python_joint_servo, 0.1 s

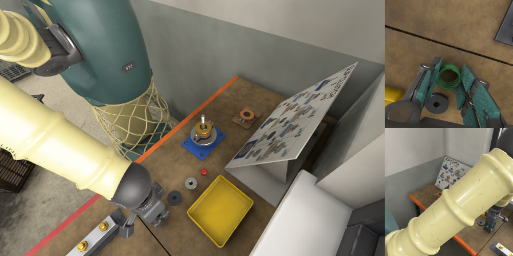R joints 139 19 8 113 -39 -32 -64, 681 -275 24, 0 0 -100, -100 -3 0, 36. Torso joints 608. Base. Camera 874 -261 588, -47 40 -79, 71 70 -7
arm.servo_j([2.429, 0.335, 0.144, 1.973, -0.684, -0.566, -1.114])
arm.gripper.move(0.036)
torso.move(0.608)
base.move(0.000, 0.000, 0.000)

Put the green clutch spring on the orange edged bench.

arm.servo_j([2.426, 0.335, 0.143, 1.973, -0.685, -0.564, -1.114])
arm.gripper.move(0.032)
